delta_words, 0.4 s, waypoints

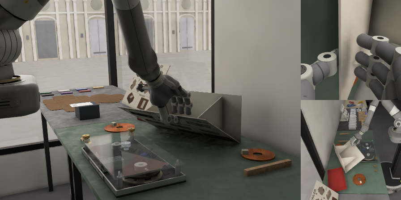R 89 286 1203, 43 75 51, 49 -67 57, 17, tips 0 -23 177, 30 17 178, 0 17 178, -30 18 178. Base. Camera 1292, -1 19 98, 100 4 0

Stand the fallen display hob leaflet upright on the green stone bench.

R right 0 close 8t500502499i500495500m500495500r500495500 B500500500
